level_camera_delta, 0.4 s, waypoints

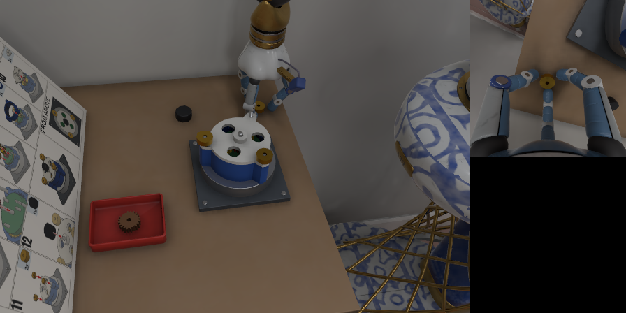R 75 550 615, 0 100 1, -100 0 -9, 35, tips 0 -25 146, 22 12 147, -22 13 146. Base. Camera 565, 4 75 66, 100 -5 0

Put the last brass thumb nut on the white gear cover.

R500500500500500500486t500507500i493496500m507496500 B500500500
